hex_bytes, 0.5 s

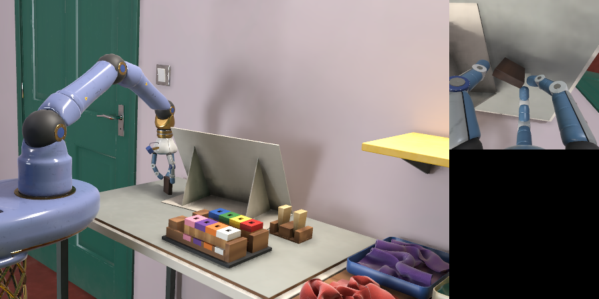R -196 504 1898, 4 100 0, -48 2 88, 49, tips 0 -71 147, 12 7 147, -12 7 147. Base. Camera 574, 1 20 98, 100 -6 0

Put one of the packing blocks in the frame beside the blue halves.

8057F5821800800800B888008B38197D87E78008287E7801800800800
